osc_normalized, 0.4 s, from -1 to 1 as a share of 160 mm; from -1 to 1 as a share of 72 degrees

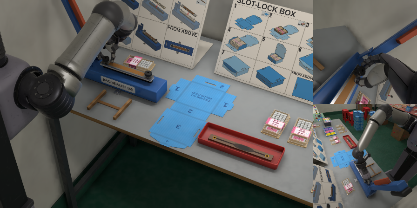R 543 8 99, 1 0 -100, 0 100 0, 34, tips 12 16 104, 20 63 105, 5 63 105, -8 34 55. Camera -685 -938 1239, 64 38 -67, 49 -87 -3

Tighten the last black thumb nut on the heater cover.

[0.002, 0.003, -0.014, 0.002, 0.002, 0.428, 0.14, 0.000, 0.000, 0.000, 0.000, 0.000, 0.000, 0.000, 0.000, 0.000, 0.000, 0.000, 0.000]
